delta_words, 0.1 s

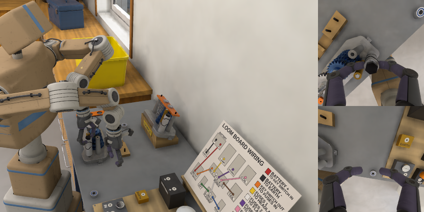R -131 864 973, 0 100 0, 52 0 -85, 36, tips 0 -27 130, 0 26 131. L -272 888 1130, 11 99 -5, -38 0 -92, 26, tips 0 22 130, 0 -20 130. Base. Camera 1865, 3 51 86, 100 -7 0

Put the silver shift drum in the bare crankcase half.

R right 0t500500500i500501500 L down 13 away 1 tipaway 0 close 15t500486492i500521487 B500500500
